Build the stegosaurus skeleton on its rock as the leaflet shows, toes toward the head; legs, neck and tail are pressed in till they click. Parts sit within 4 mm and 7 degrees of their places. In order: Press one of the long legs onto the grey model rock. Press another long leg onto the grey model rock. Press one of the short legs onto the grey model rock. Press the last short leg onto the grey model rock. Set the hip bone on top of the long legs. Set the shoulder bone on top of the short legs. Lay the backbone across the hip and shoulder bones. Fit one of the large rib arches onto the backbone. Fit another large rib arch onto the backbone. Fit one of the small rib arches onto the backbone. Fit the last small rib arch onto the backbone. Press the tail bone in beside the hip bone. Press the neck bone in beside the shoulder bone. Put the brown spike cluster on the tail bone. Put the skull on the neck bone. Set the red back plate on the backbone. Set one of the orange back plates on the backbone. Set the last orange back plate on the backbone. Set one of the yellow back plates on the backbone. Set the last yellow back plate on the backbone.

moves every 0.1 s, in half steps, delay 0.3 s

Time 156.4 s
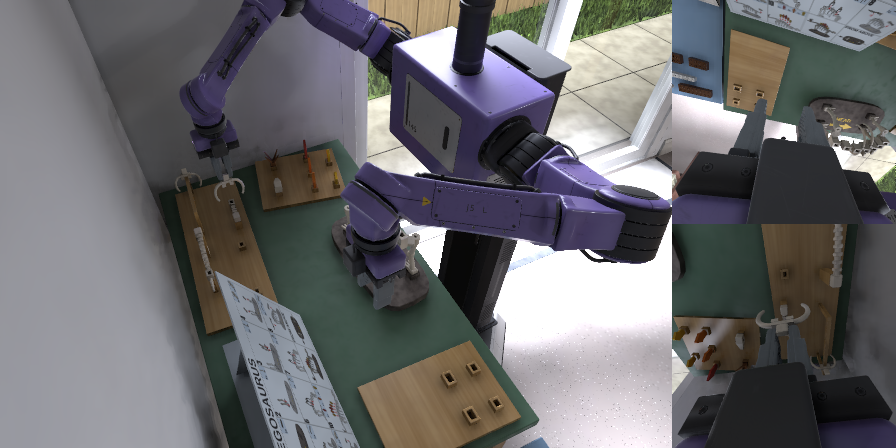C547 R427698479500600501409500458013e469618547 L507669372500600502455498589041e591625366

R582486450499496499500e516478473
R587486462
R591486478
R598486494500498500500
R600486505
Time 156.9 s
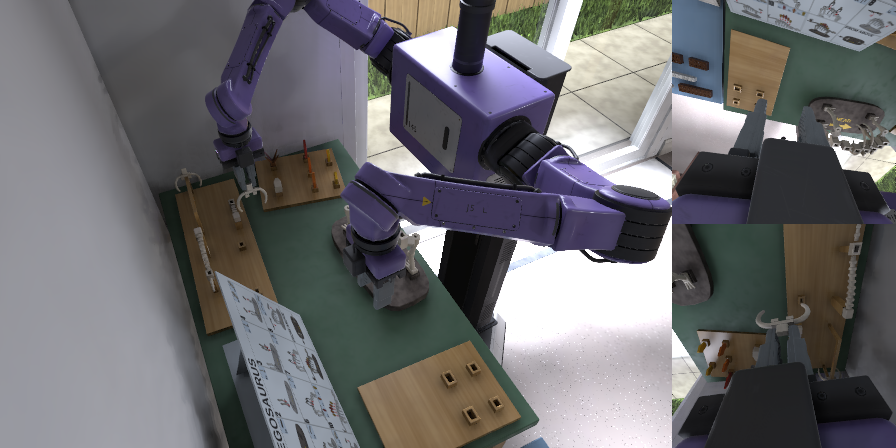C547 R445694465500600501411500455013e473611539 L508669372500600502455498589041e591625366

R602488512e528470517
R603488513
R603488513
R605488515
R606488513
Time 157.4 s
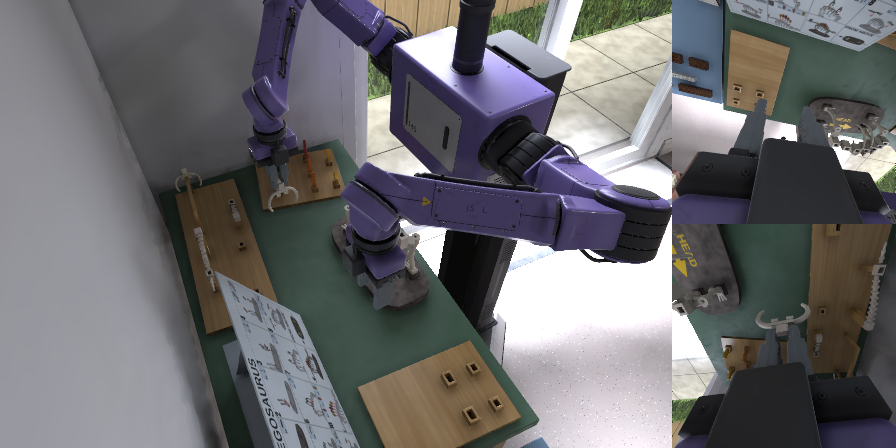C547 R462692464499600501411500454013e478605540 L508669372500600502455498589041e591625366

R605490512
R602490515e531476506
R597492516
R593494520
R589498522
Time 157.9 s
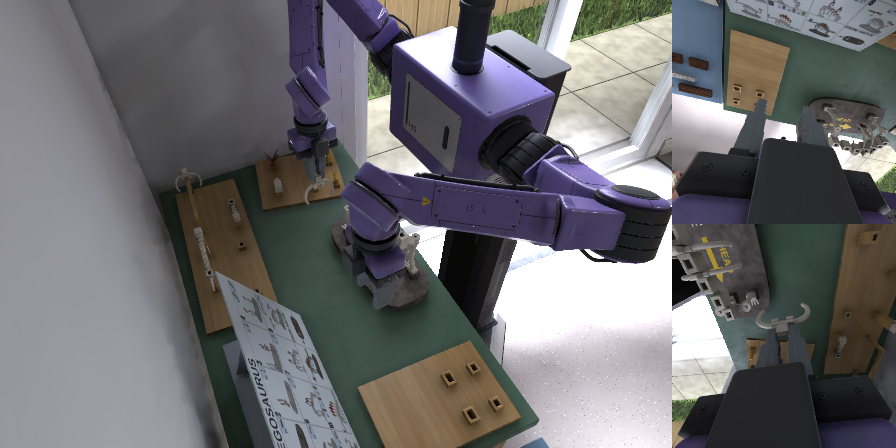C547 R483690467499600500411499454013e486599543 L508669372500600502455498589041e591625366

R582504520
R572510519e510496499
R555522513e490508493
R537532509
R520544506500500497500
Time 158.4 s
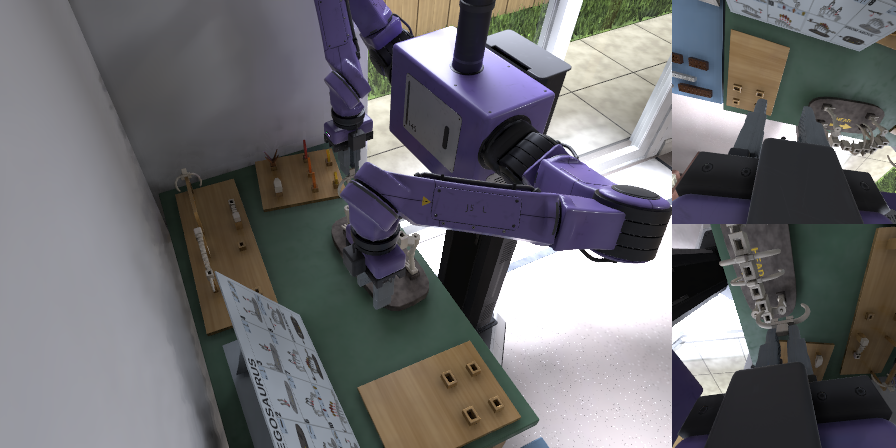C547 R504689471499600501411500454013e493594544 L508669372500600502455498589041e591625366

R510552504
R504552501
R501546501
R500536500
R499526501
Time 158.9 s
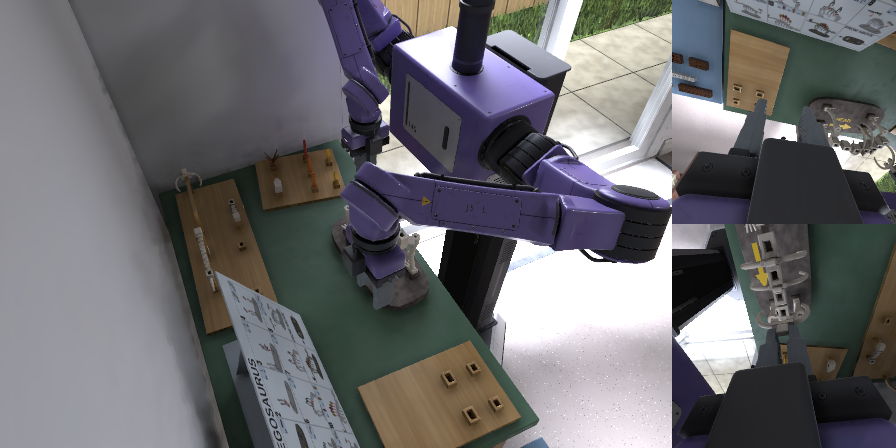C547 R510695472500600501411501454013e491595541 L507669372500600502455498589041e591625366

hold
hold
hold
hold
R500502500
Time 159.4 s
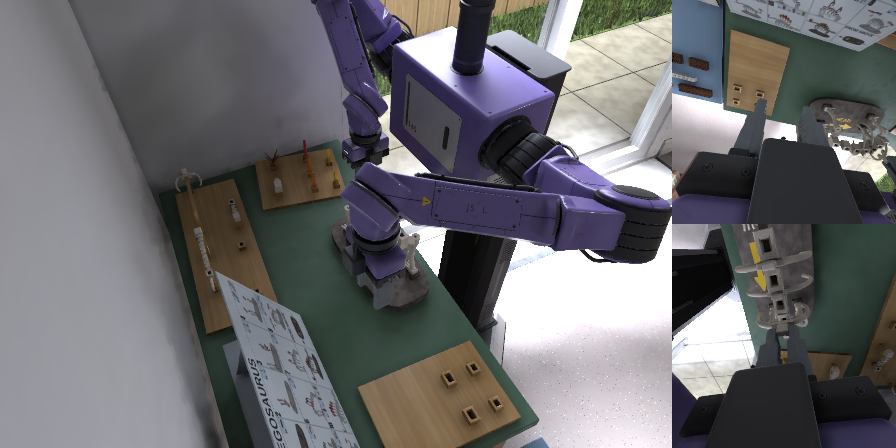C547 R510703472500600501411501454013e490596536 L507669372500600502455498589041e591625366

R500504500
R500508500
R500512500
R499514501
R499516501
R500516500
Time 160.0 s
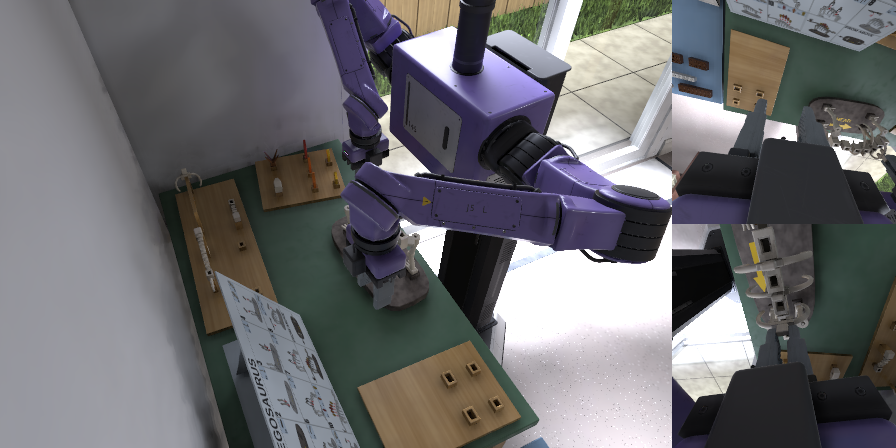C547 R510704472500600501411501454013e490596535 L508669372500600502455498589041e591625366

R500516500
R500516500
R500516500
R501516501e494506489
R500516500
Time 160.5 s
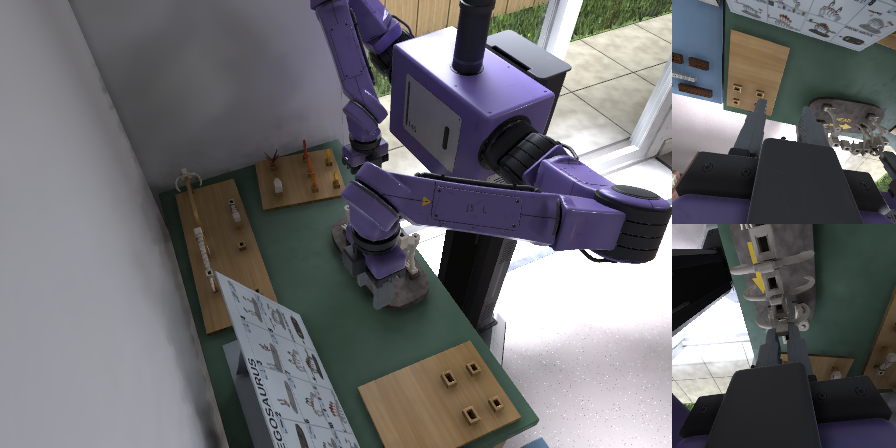C547 R510707472500600501411501454013e489597533 L508669372500600502455498589041e591625366

R500516500
R500516500
R500516500
R501516501
R501514501
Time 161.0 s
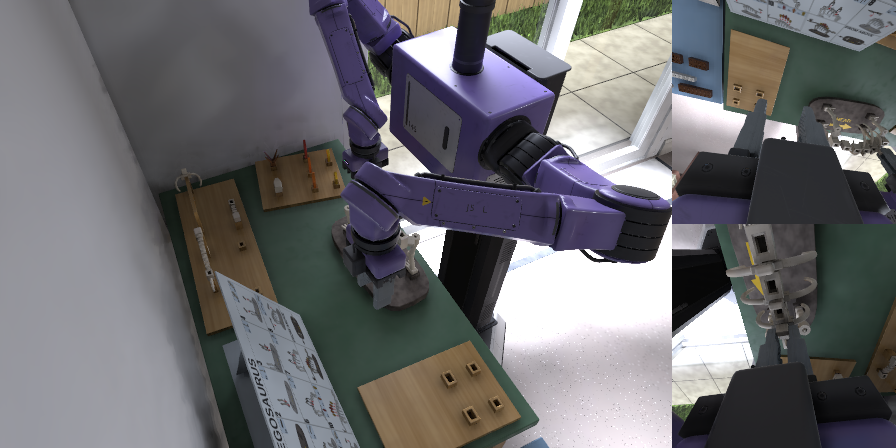C547 R510710472500600501411501454013e489598530 L507669372500600502455498589041e591625366

R499510501
R499506501
hold
hold
hold
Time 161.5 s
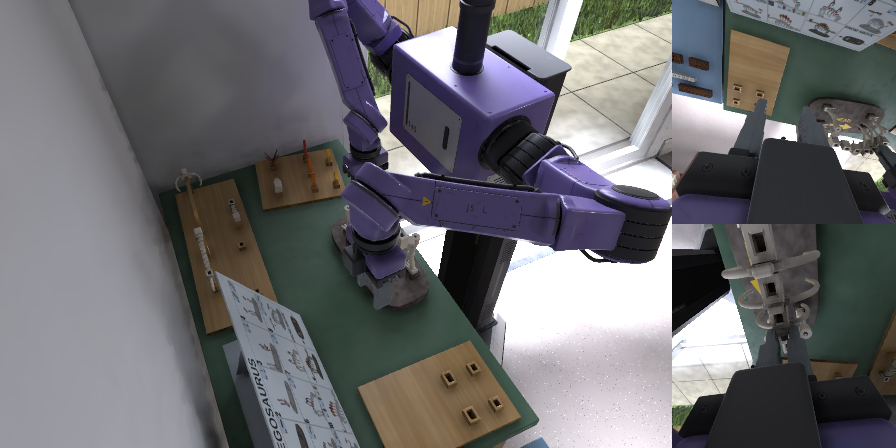C547 R510713472500600501411501454013e489598528 L508669372500600502455498589041e591625366

R500500500500500500515
hold
hold
hold
hold
hold
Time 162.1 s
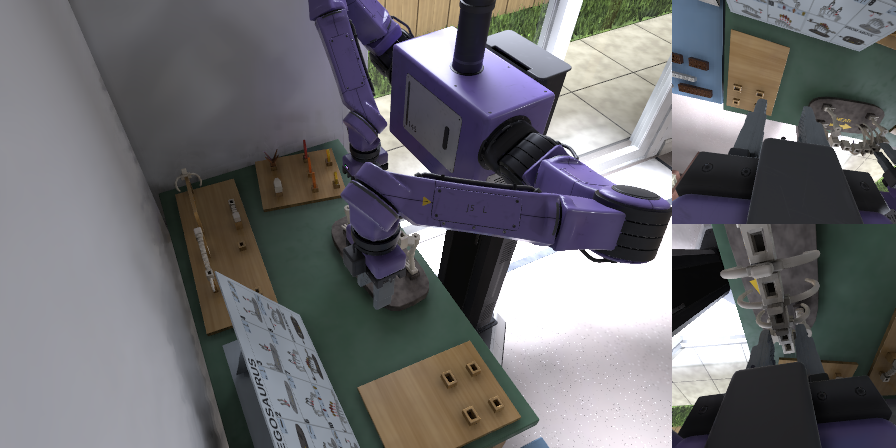C547 R510713472500600501411501454028e489598528 L508669372500600502455498589041e591625366

R501498501
R501492501
R501484501
R500474500
R500466500
R497462500
R487462498501500501500
R473466496501502501500
R452474491504504501500
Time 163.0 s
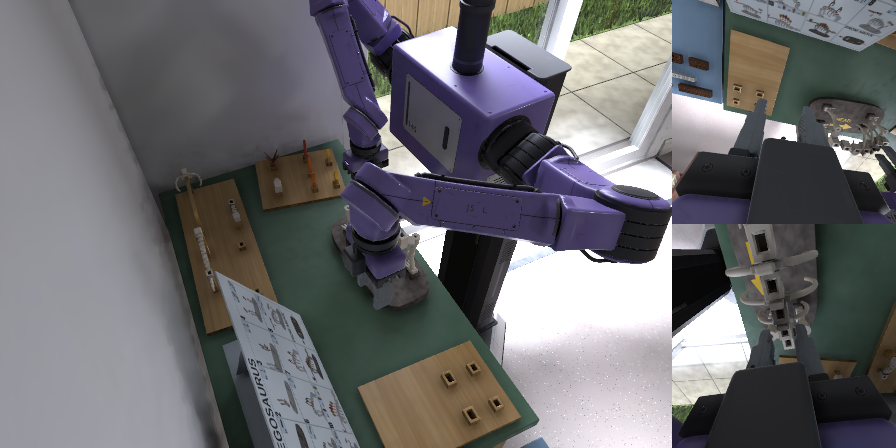C547 R510709472500600501411501454028e489597532 L508669372500600502455498589041e591625366

R432482488506504503500e479514513
R415490485507504504500
R404496485507506504500
R398496482507506504500
R397498484507508504500
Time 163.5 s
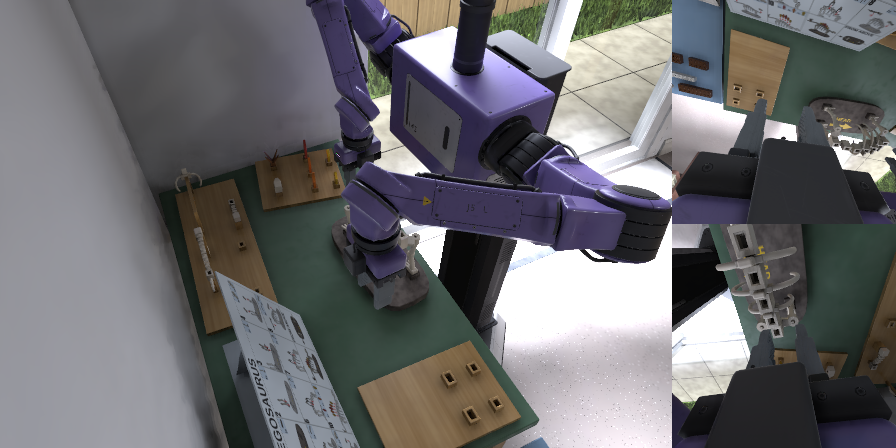C547 R502703471499600503411501455028e487598536 L508669372500600502455498589041e591625366

R395496482508506506500
R397496481508506506500e476522481
R397496481508506506500
R397498481507508504500
R395498482507506504500
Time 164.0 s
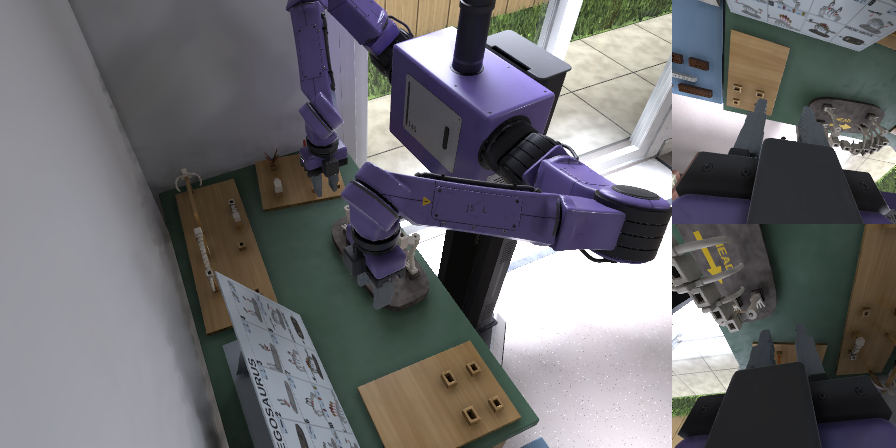C547 R482702468497600508409501459028e482602534 L508669372500600502455498589041e591625366

R395496482507506504500
R398496488507506504500
R401498496507506504500
R407502511e476530493
R412506528503504503500
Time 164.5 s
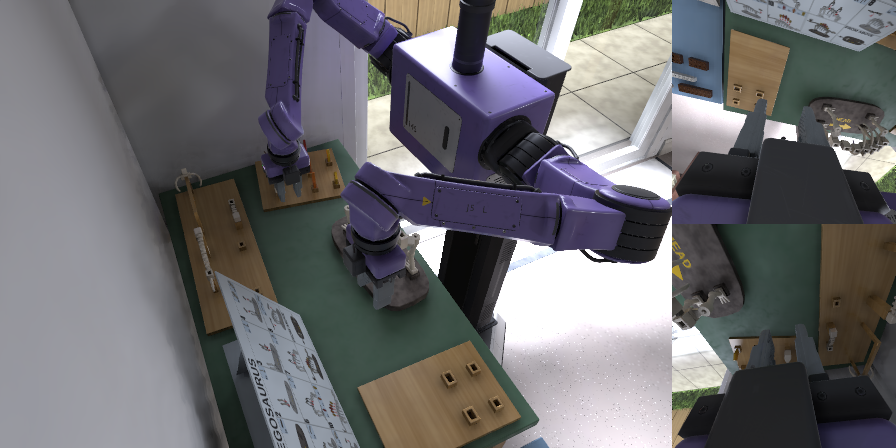C547 R463702464496599513407501463028e478607530 L507669372500600502455498589041e591625366

R418512545
R420514559
R423516565501500501500
R423516567e477524542
R423516567
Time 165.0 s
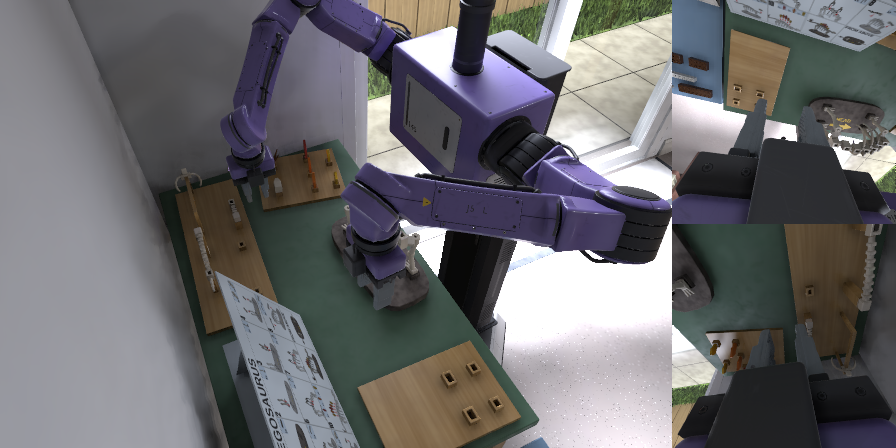C547 R444702467495598517406501466028e474612529 L507669372500600502455498589041e591625366

R422516566
R423516567
R423516567
R423516567
R423516567
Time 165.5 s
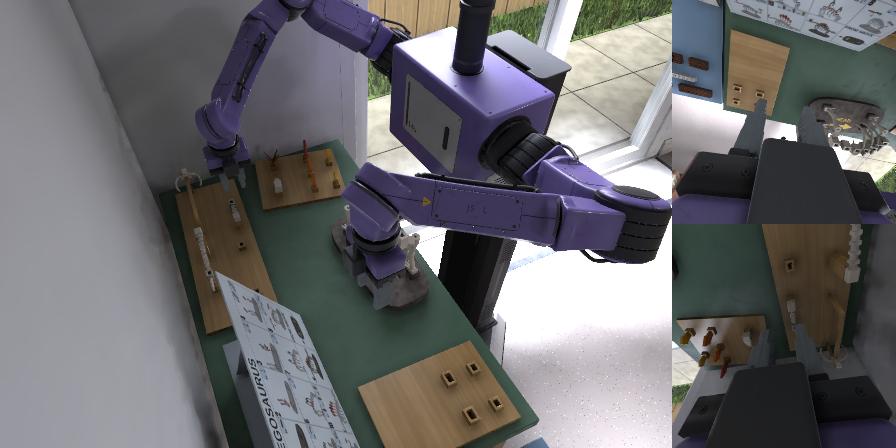C547 R429706480494598517406501466028e469617537 L508669372500600502455498589041e591625366

R422518569e480534531
R422520569
R422518569
R422518569
R425516569
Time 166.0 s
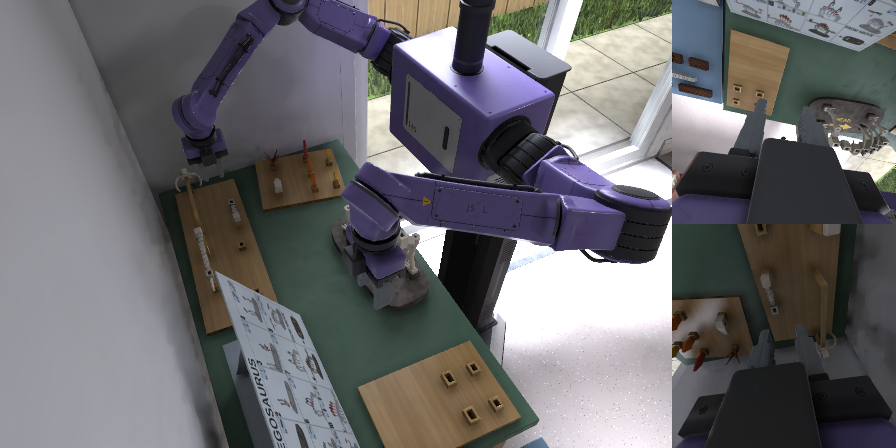C547 R412709495495598517406501466028e465624544 L508669372500600502455498589041e591625366

R423516567
R427516566
R432518562
R443522553
R454526542
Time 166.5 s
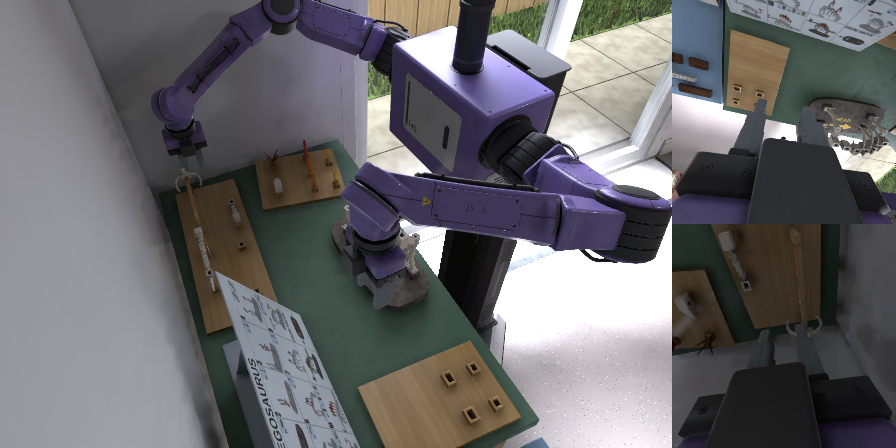C547 R396713508495598517406501466028e462631546 L508669372500600502455498589041e591625366

R470532529
R483534520
R493536513e494524506
R499532510
R499526507
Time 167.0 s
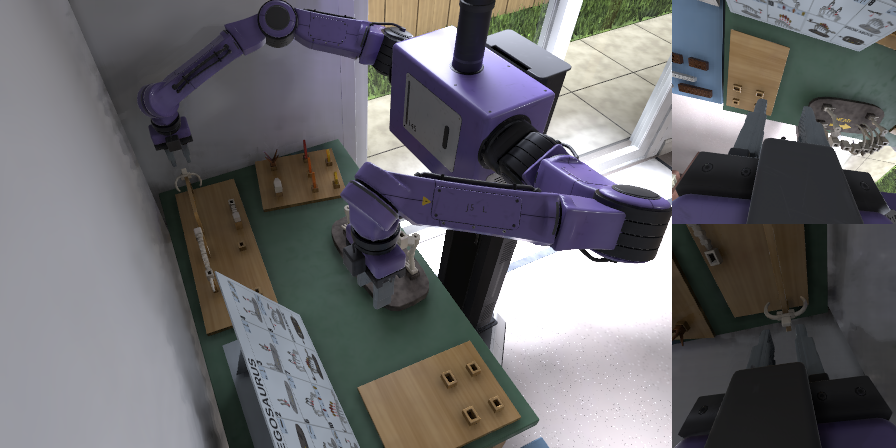C547 R386718518495598517406501466028e460639545 L507669372500600502455498589041e591625366

R500518506
R500510503
hold
R500502500
hold
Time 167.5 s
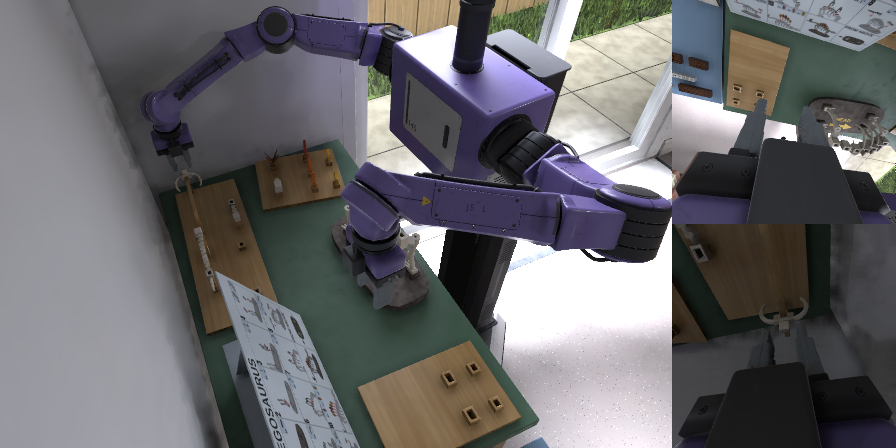C547 R385723519494598517406500466028e459641546 L507669372500600502455498589041e591625366

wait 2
R500502500
R500504500
R500508500
R500512500
R500514500
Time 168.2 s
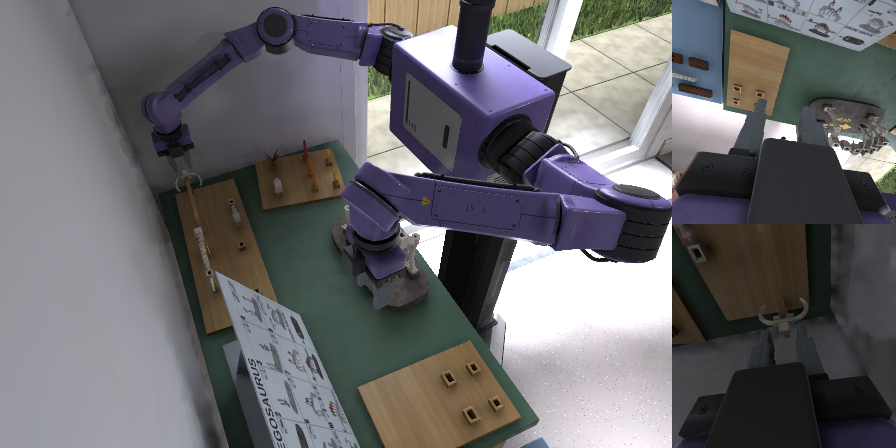C547 R385724520494598517406500466028e459642546 L508669372500600502455498589041e591625366

R500516500
R499514501
R499514501
R500514500
R500512500
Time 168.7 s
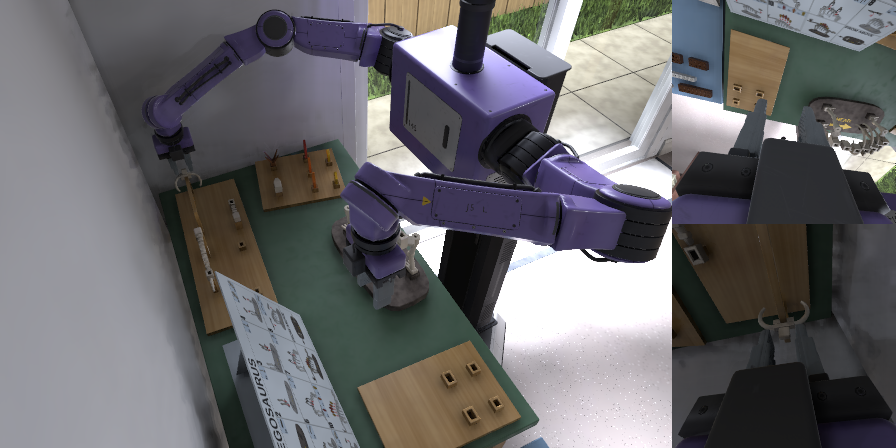C547 R385727519494598517406500466028e458643545 L507669372500600502455498589041e591625366

hold
hold
hold
hold
R500500500500500500472
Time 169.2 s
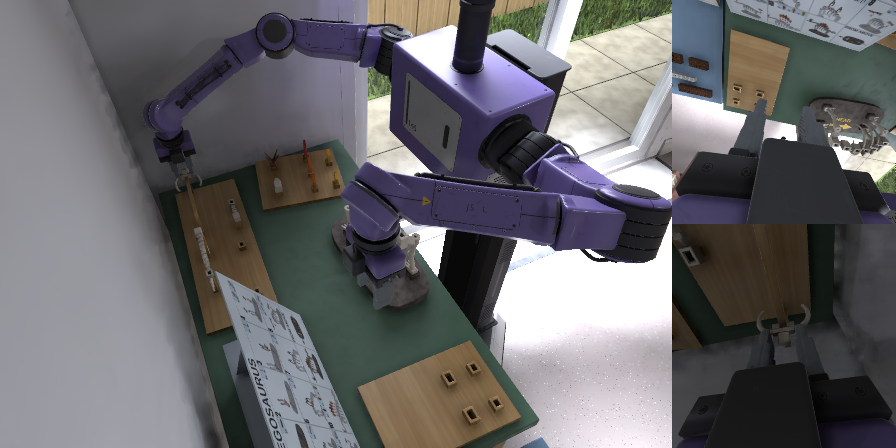C547 R385729520494598517406500466028e458644545 L507669372500600502455498589041e591625366

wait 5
R500498500
R500494500
R500488500
R501482501
R501472501
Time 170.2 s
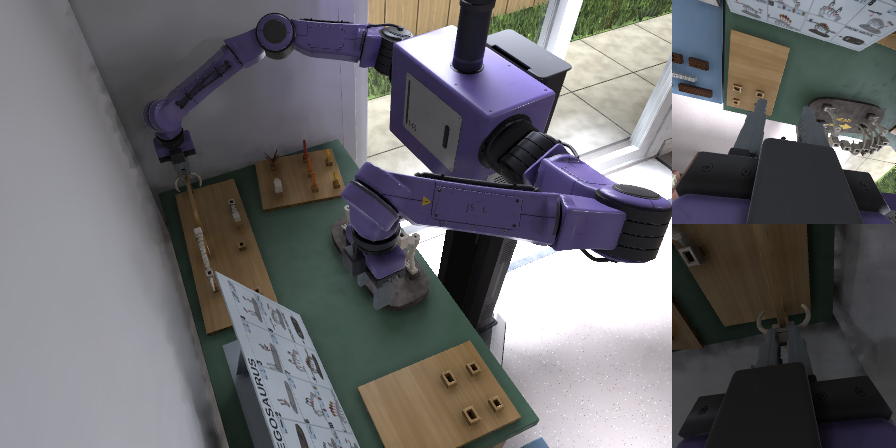C547 R385729520494598517406500466013e458644545 L507669372500600502455498589041e591625366

R500464500
R500452500
R500442500
R501430499
R504424496
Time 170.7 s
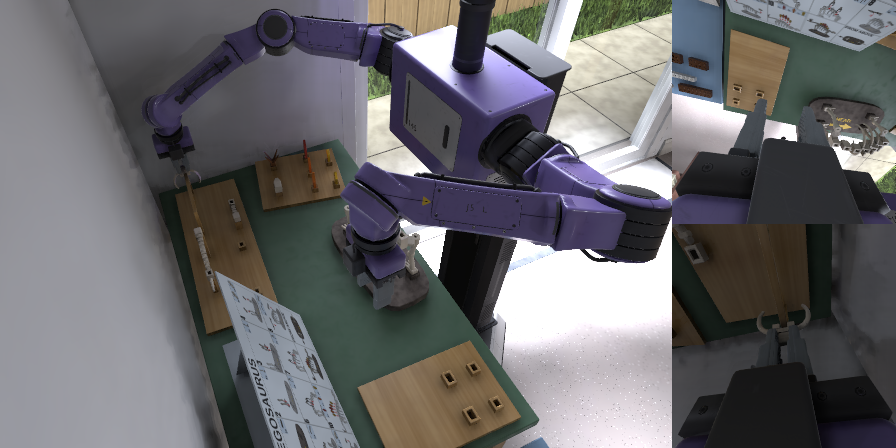C547 R385724520494598517406500466013e459641546 L507669372500600502455498589041e591625366

R510428487
R521438479500498500500
R537452463e514466509
R551464449500496500500
R563474438
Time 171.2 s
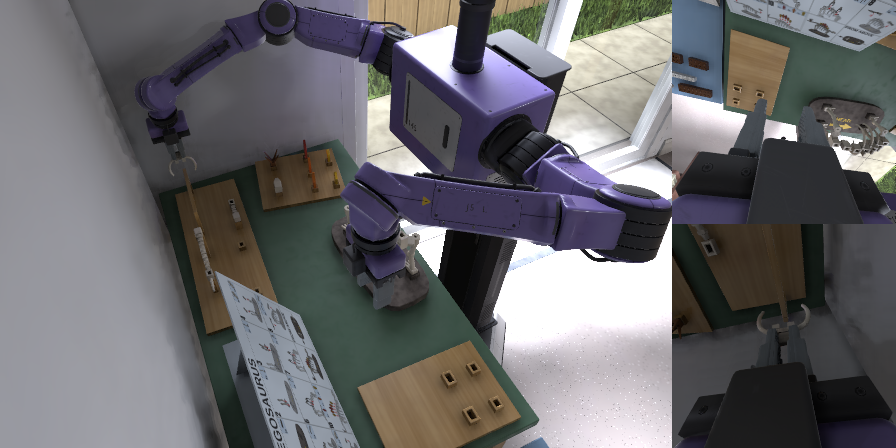C547 R386710519494598517406500466013e461634547 L508669372500600502455498589041e591625366

R570478431500496497500
R574482427500496497500
R574484427500496497500
R574484427500496500500e514468486
R573484428500496500500
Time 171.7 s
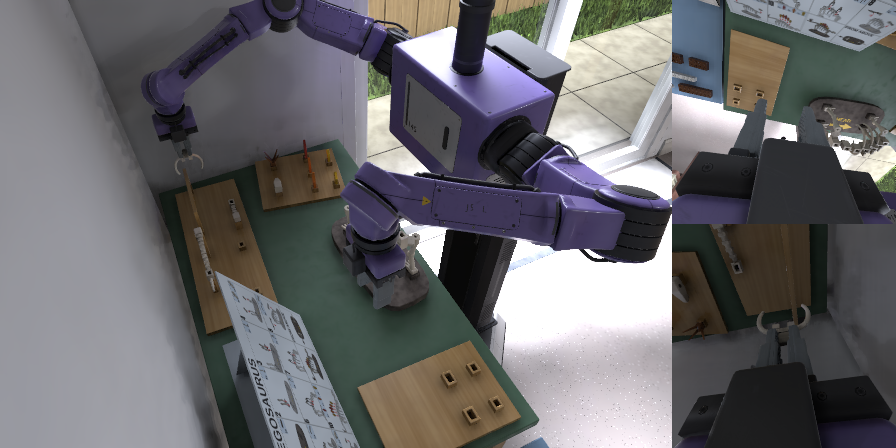C547 R395704509493598517407500464013e464628548 L507668372500600502455498589041e591625366

R574484427499494499500
R574484427
R574484427499496499500
R573484426500496500500
R574484427500496500500e514478466
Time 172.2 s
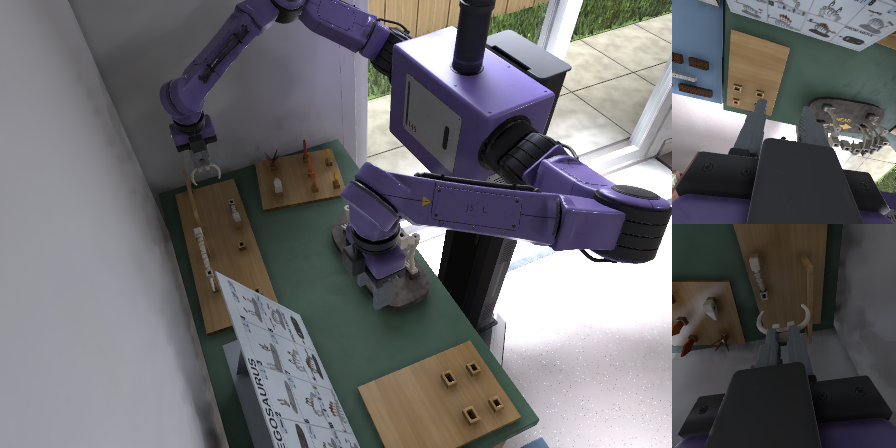C547 R410701494493598517408500461013e467621544 L507669372500600502455498589041e591625366

R574484427500494500500
R573484428
R573484428500494500500
R573484428
R574482427500496500500
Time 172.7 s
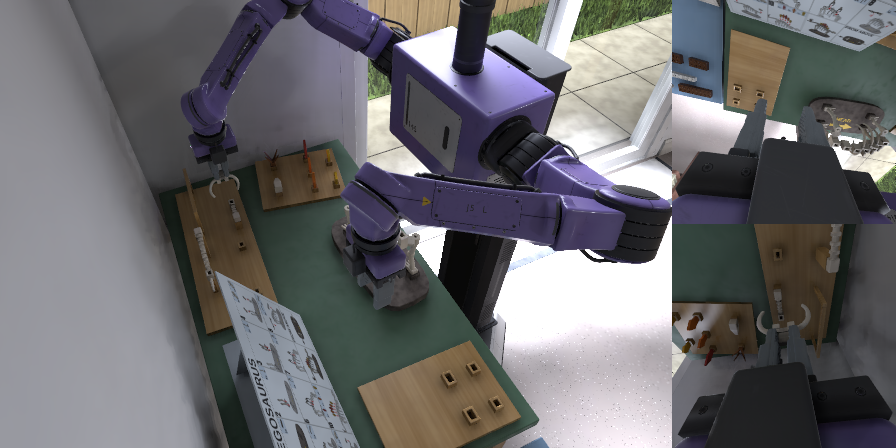C547 R425697479492598517409500458013e470615538 L508669372500600502455498589041e591625366

R575482428499496499500e520488455
R575482431500496497500
R578484440
R582486447500498500500
R591486455500498500500
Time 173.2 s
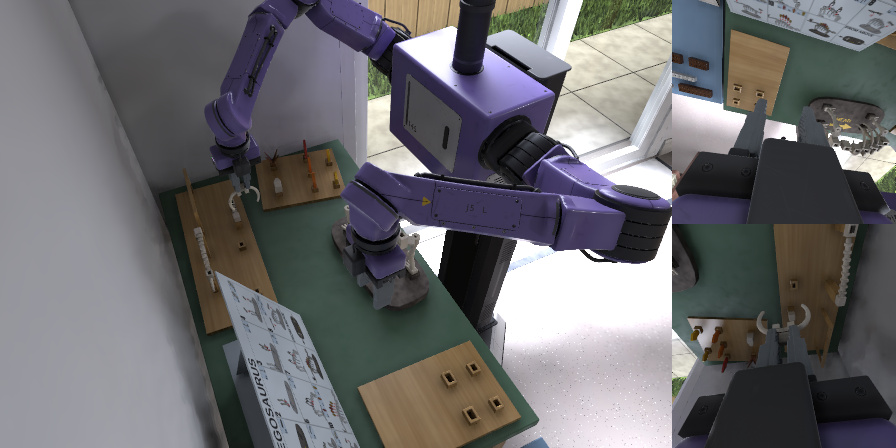C547 R441694463492598516411500455013e475611527 L508669372500600502455498589041e591625366

R596486464
R601486468
R599486472e531478480
R599488472
R598488474
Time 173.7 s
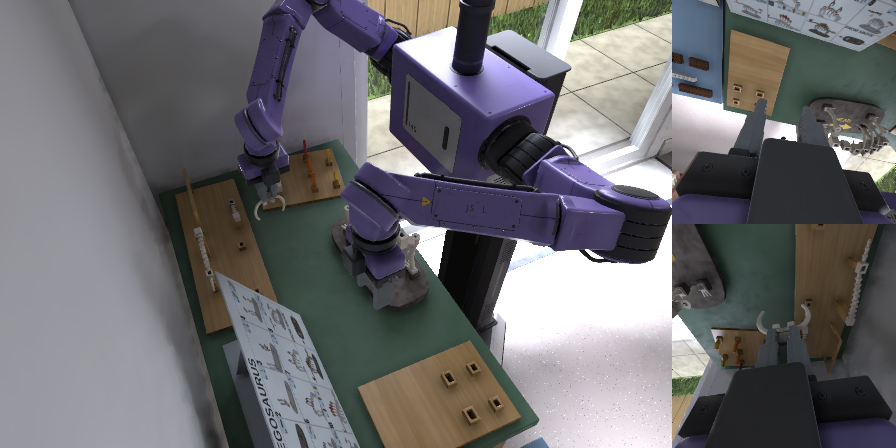C547 R456691454491598516411500454013e480607521 L507669372500600502455498589041e591625366

R601486474
R601486474
R601486474
R599486475
R599486478
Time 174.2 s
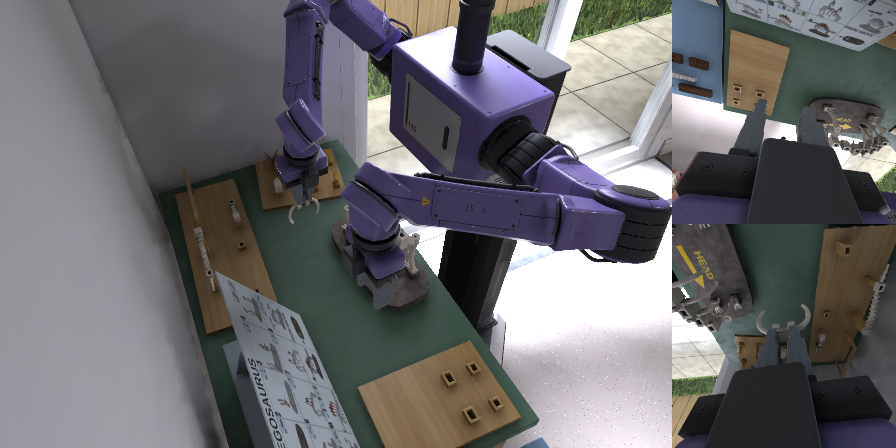C547 R478688447491598516411500454013e490602515 L507669372500600502455498589041e591625366

R598486485e537486483
R595490494
R592492505
R588496515
R585500523
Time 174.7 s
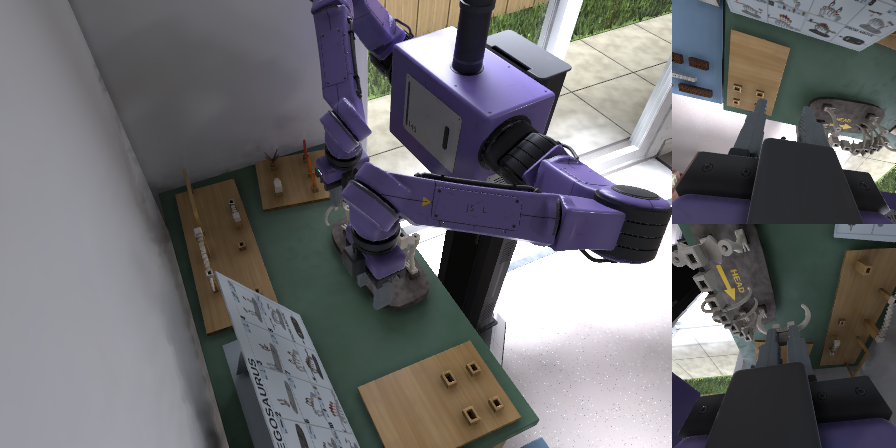C547 R499685443491598516411500454013e498598511 L508669372500600502455498589041e591625366

R578504527
R572508527
R556518523
R541530516
R523542509
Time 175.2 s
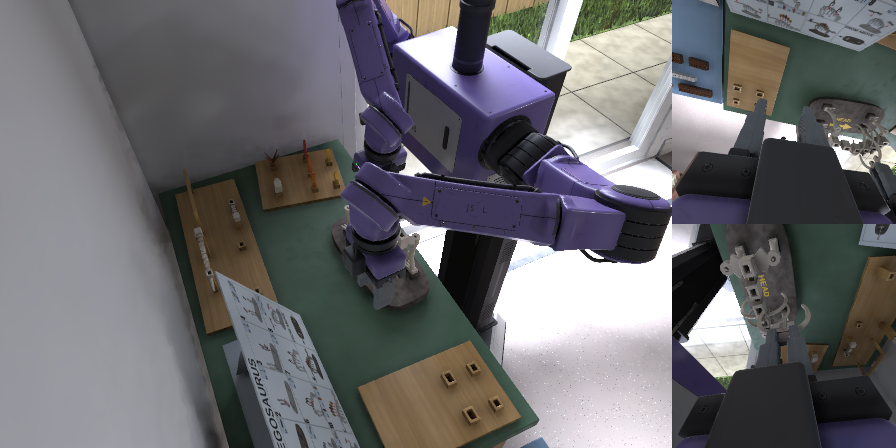C547 R516685446491598516411500454013e505595512 L508669372500600502455498589041e591625366

R511550506
R503552503
R500548500e492514480
R500538500
R500526500
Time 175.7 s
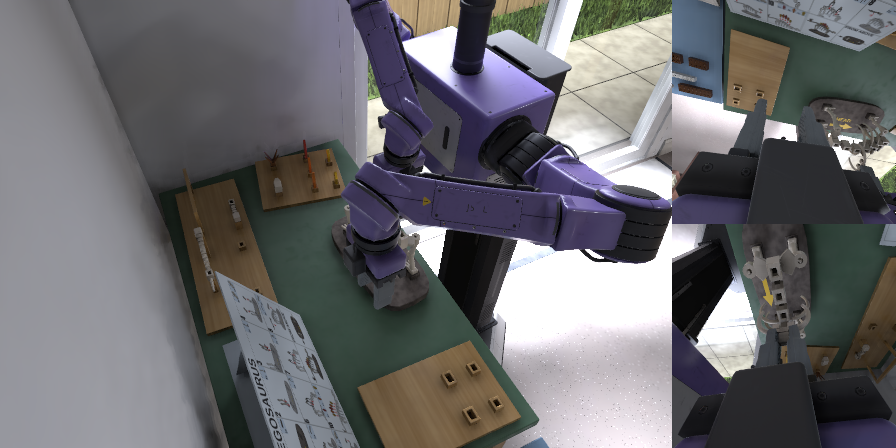C547 R523692449492598517411500454013e507595509 L508669372500600502455498589041e591625366

hold
hold
hold
hold
R500502500
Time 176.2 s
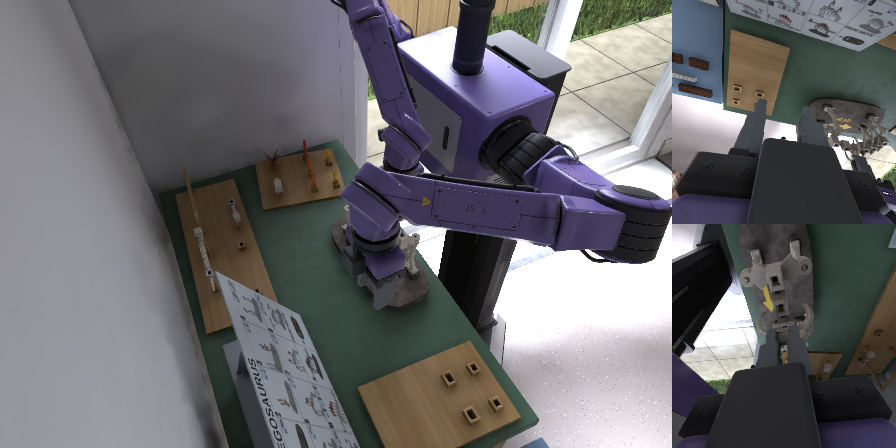C547 R523698449492598517411501454013e506597506 L508669372500600502455498589041e591625366

R501504501
R500508503
R500510503
R500514503
R501514501
R500516500
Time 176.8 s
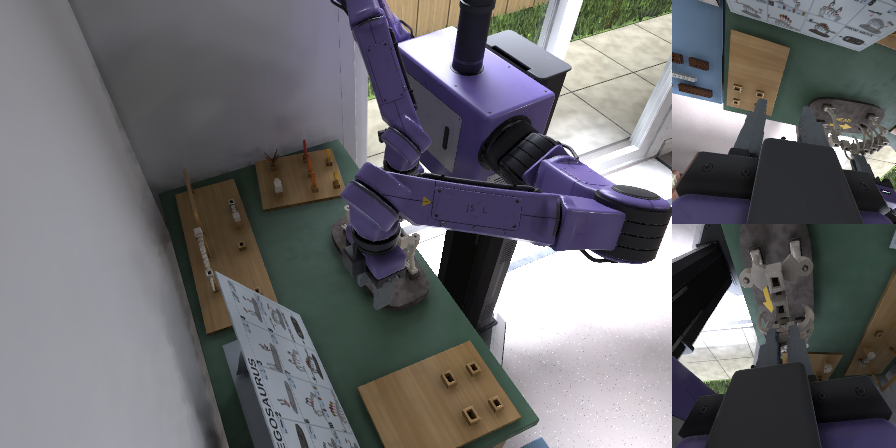C547 R523700449492598517411500454013e506597506 L508669372500600502455498589041e591625366

R500516500
R500516500
R500516500
R500516500
R500514500
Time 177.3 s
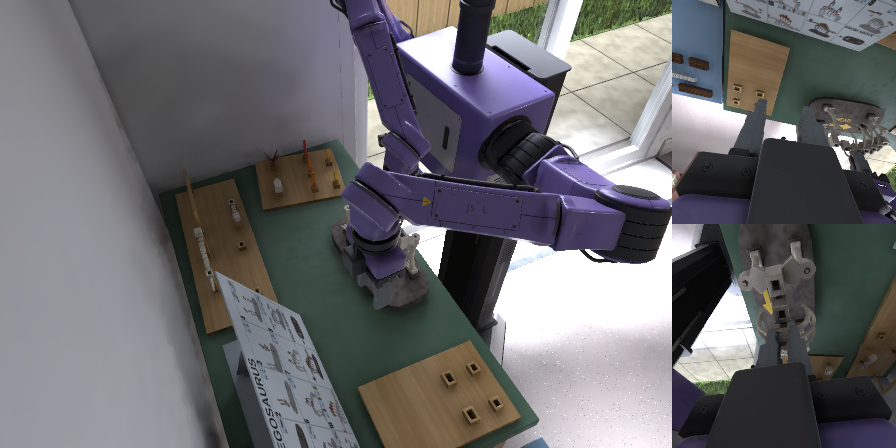C547 R523702449492598517411500454013e506598505 L508669372500600502455498589041e591625366

R500512500
R501510501
hold
hold
hold
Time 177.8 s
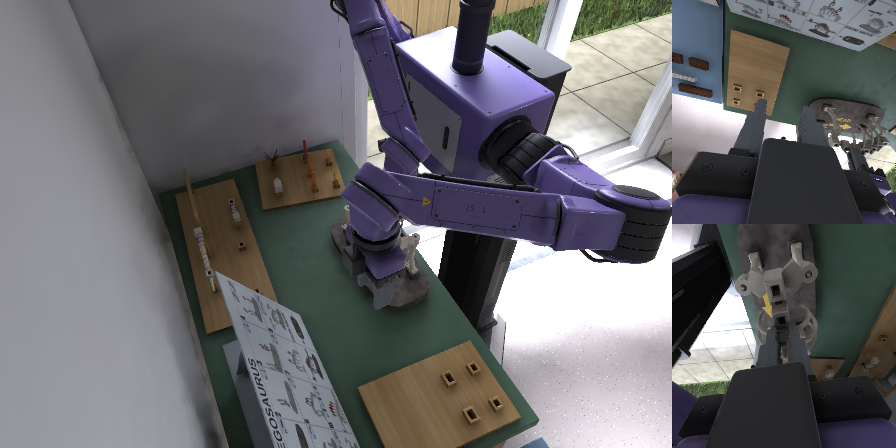C547 R523705449492598517411500454013e506599503 L508669372500600502455498589041e591625366

hold
R500500500500500500514
hold
R500502500500500500515
hold
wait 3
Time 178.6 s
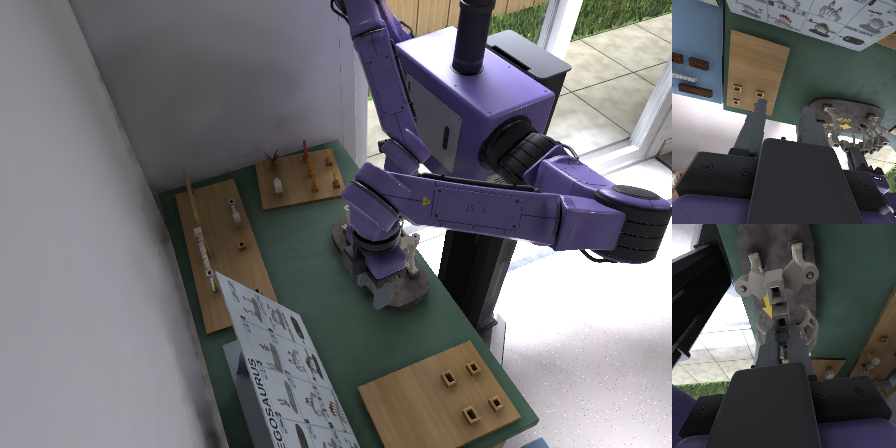C547 R523706449492598516411500454028e506600503 L508669372500600502455498589041e591625366

hold
R500496500
R500492500
R500482500
R499474501
R493470501
R483470503499500499504
R463476503496502499500
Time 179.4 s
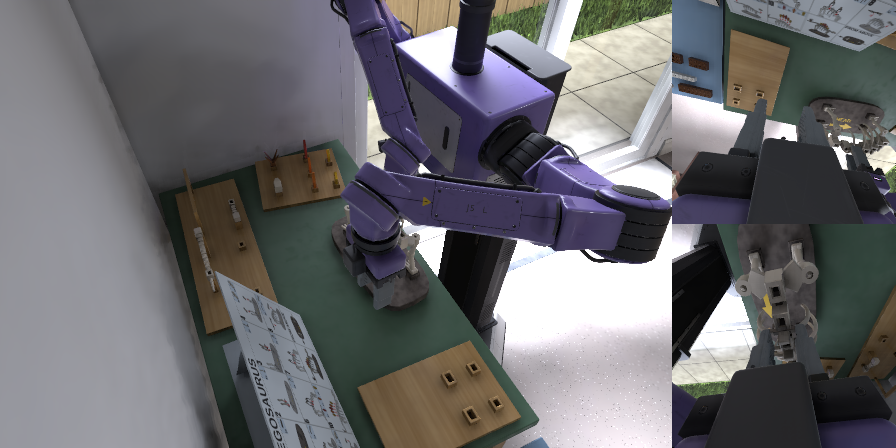C547 R523705449492598516411500454028e506599504 L508669372500600502455498589041e591625366

R442486504496504499500
R424496505494506497500
R409506505494506497500
R401510505493506496500e445514529
R398512505494506497500
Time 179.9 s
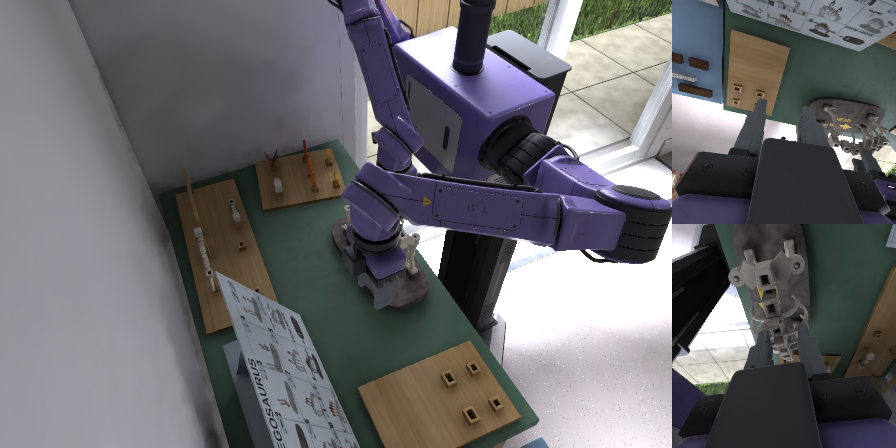C547 R517700449493599515411500455032e502598509 L508669372500600502455498589041e591625366

R395512505494506497500
R395512505493506499504
R392512505493506499500
R395510505492506497500e449526531
R395510505492506497500
